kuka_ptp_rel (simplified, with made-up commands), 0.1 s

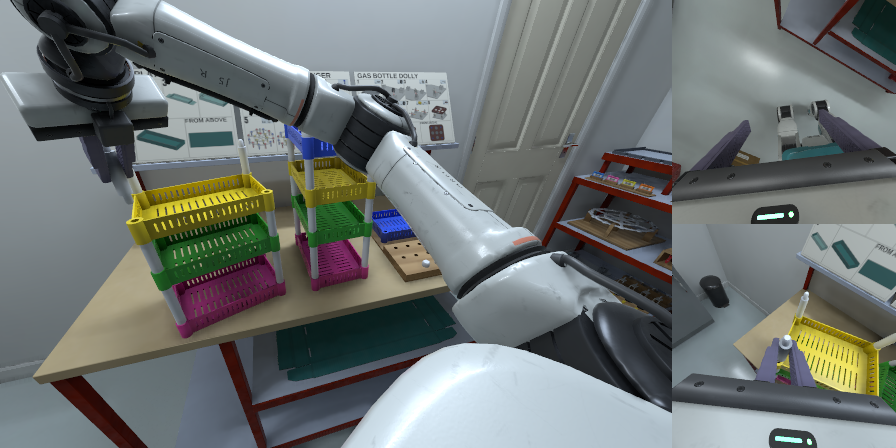R joints 112 28 -79 82 -110 87 53, 649 -143 406, 71 -1 -71, -1 -100 0, 18. L joints 101 36 -71 130 -66 103 -81, 281 118 232, 0 0 -100, 0 -100 0, 128. Torso joints 356. Base. Head -51 30. Camera 128 -69 530, 55 -67 -50, -77 -63 0

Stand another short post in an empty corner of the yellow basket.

R: PTP_REL {A1 -0.75, A2 0.17, A3 -0.33, A4 0.59, A5 -0.59, A6 -0.58, A7 0.56}
R: GRIP(0.4)
